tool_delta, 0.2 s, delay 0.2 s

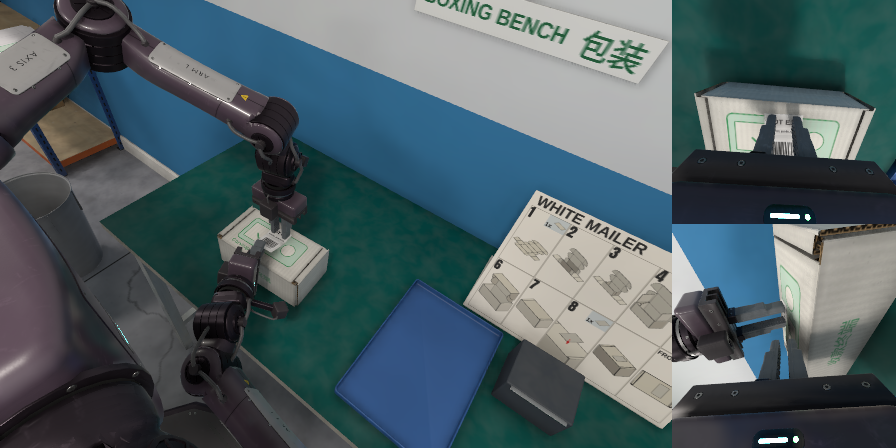R -108 620 482, 16 24 96, -13 97 -23, 9. L -69 632 547, 0 100 0, 84 0 -54, 20. Base. Camera 732, 7 74 67, 100 -9 0

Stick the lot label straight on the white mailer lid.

R511495464500500500501 L500500505500500500499 B500500500
